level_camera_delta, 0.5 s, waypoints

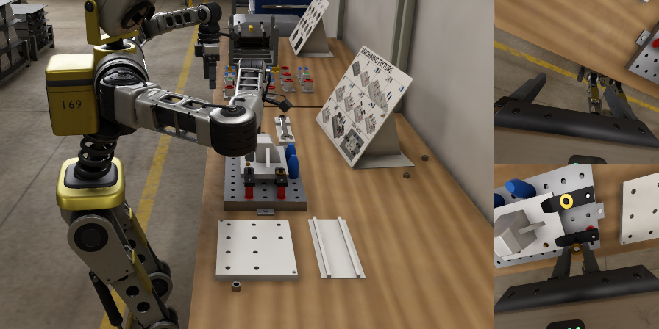R 15 561 1318, 0 100 0, 2 0 -100, 23. L -111 508 1790, 0 100 0, 21 0 -98, 110. Base. Camera 690, 1 41 91, 100 -2 0

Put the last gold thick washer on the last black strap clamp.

R500512500500500500477 L500500500 B500500500
